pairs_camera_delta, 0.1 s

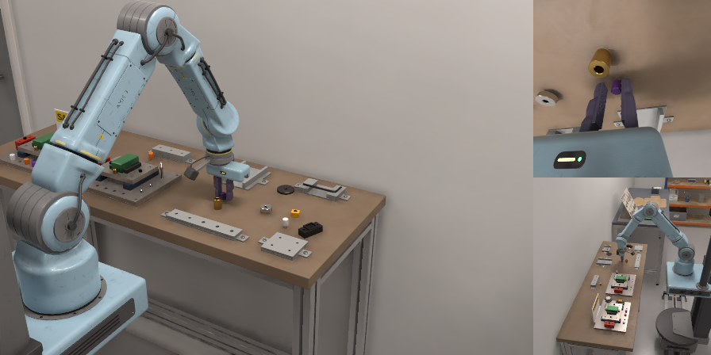R -116 38 1576, 0 90 43, -86 -22 46, 22. Base. Camera 743, 0 -90 -43

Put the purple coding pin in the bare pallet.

position x=+0 y=+0 z=+0 rotation rx=+0.0 ry=-0.4 rz=-0.2 grip=-22
